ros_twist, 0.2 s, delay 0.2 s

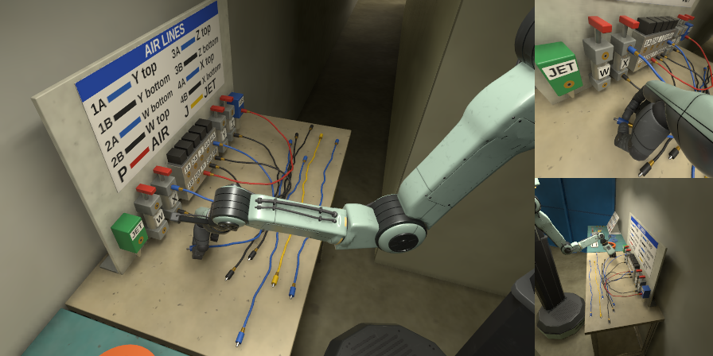R 418 509 57, -4 39 -92, 92 -34 -18, 0, tips 23 42 128, 25 68 130, 8 54 75, -14 52 67. Base. Camera -136 604 762, 66 -36 -66, -48 -88 0

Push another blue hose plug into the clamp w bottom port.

twist: {linear: {x: 0.056, y: -0.019, z: 0.008}, angular: {x: 0.01, y: 0.06, z: -0.62}}
gripper: {position: 0.001}
thumb: {thumb_x: -0.005, thumb_y: -0.025, thumb_z: 0.020}
index: {index_x: -0.007, index_y: 0.020, index_z: 0.015}
middle: {middle_x: 0.000, middle_y: 0.000, middle_z: 0.000}
ring: {ring_x: 0.000, ring_y: 0.000, ring_z: 0.000}
cmd_vel: {linear: {x: 0.000, y: 0.000}, angular: {z: 0.00}}
